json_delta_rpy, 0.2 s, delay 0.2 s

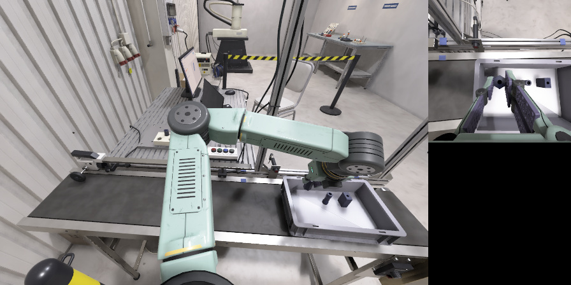R 490 -426 138, 37 -24 -90, -37 -93 9, 21. Base. Camera 239 -21 580, 75 -19 -63, -25 -97 0

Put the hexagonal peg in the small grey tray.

{"arm": {"position": {"x": -0.5, "y": -1.5, "z": -0.4}, "grip": 0.10}}
